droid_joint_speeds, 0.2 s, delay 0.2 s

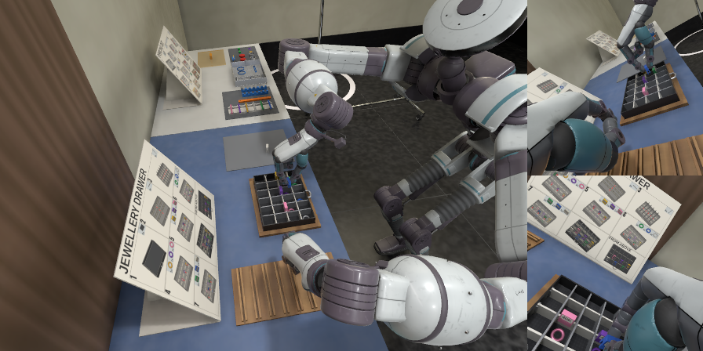R joints 132 24 -88 112 57 -97 96, 726 63 81, 4 0 -100, 98 -19 4, 0, tips 21 46 153, 25 70 155, 9 55 80. L joints 99 52 -37 76 107 -89 -55, 815 373 90, 5 -20 -98, -25 95 -21, 0, tips 45 -96 117, 40 -136 150, 7 -50 80. Torso joints 279. Base. Camera 966 719 742, -17 -71 -68, -96 28 -5

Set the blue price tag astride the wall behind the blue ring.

[-0.05, -0.05, -0.05, -0.02, -0.04, 0.00, 0.09, 1.00, 0.000, 0.000, 0.000, 0.000, 0.000, 0.000, 0.000, 0.000, 0.000, -0.02, 0.00, 0.00, -0.01, 0.00, 0.01, -0.02, 1.00, 0.000, 0.000, 0.000, 0.000, 0.000, 0.000, 0.000, 0.000, 0.000, 0.009, 0.000, 0.000, 0.00]
